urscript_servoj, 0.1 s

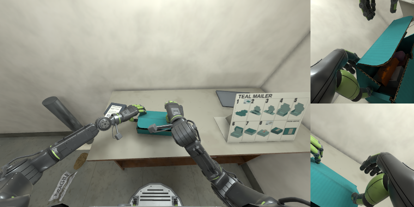R joints 17 12 -40 133 -19 -87 38, 449 -64 1010, 45 6 -89, 89 1 45, 57, tips 15 10 124, 21 83 125, 4 83 125, -13 83 121, -28 85 110. L joints 29 47 -51 102 88 -15 -42, 504 90 918, 41 -45 -79, -45 65 -60, 47, tips 16 -17 124, 21 -79 126, 4 -78 125, -13 -79 121, -28 -81 109. Torso joints 479. Base. Head 0 46. Camera 102 0 1448, 70 0 -72, 0 -100 0
servoj([0.2887, 0.2092, -0.6921, 2.3275, -0.3262, -1.5152, 0.6643]) # right
rq_move(103) # right
set_thumb([0.015, 0.010, 0.124]) # right
set_index([0.021, 0.083, 0.125]) # right
set_middle([0.004, 0.083, 0.125]) # right
set_ring([-0.013, 0.083, 0.121]) # right
set_little([-0.028, 0.085, 0.110]) # right
servoj([0.5105, 0.8145, -0.8943, 1.7748, 1.5380, -0.2643, -0.7356]) # left
rq_move(131) # left
set_thumb([0.016, -0.017, 0.124]) # left
set_index([0.021, -0.079, 0.126]) # left
set_middle([0.004, -0.078, 0.125]) # left
set_ring([-0.013, -0.079, 0.121]) # left
set_little([-0.028, -0.081, 0.109]) # left
set_torso([0.479])
set_base([0.000, 0.000, 0.0000])
set_head([0.0010, 0.8004])

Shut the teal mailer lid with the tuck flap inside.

servoj([0.3729, 0.1528, -0.8627, 2.2425, -0.4418, -1.6352, 0.7790]) # right
set_thumb([0.015, 0.011, 0.124]) # right
servoj([0.5071, 0.8141, -0.8947, 1.7656, 1.5520, -0.2686, -0.7564]) # left
rq_move(113) # left
set_thumb([0.012, -0.006, 0.124]) # left
set_index([0.020, -0.071, 0.125]) # left
set_middle([0.005, -0.078, 0.125]) # left
set_base([0.000, 0.000, 0.0003])
set_head([0.0035, 0.7999])
